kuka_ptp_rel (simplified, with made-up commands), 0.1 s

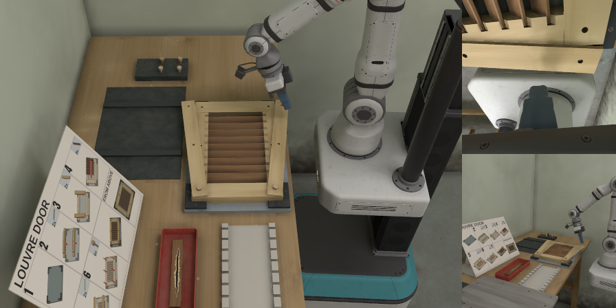R joints 6 -4 138 4 70 -11, 273 -8 85, -40 12 -91, 0 -99 -13, 0. Torso joints 380. Base. Camera 374 1135 1175, 3 -66 -75, -100 -5 0

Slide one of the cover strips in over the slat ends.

PTP_REL {A1 -0.67, A2 0.18, A3 0.56, A4 -1.75, A5 -0.16, A6 1.54}
GRIP(3.4)
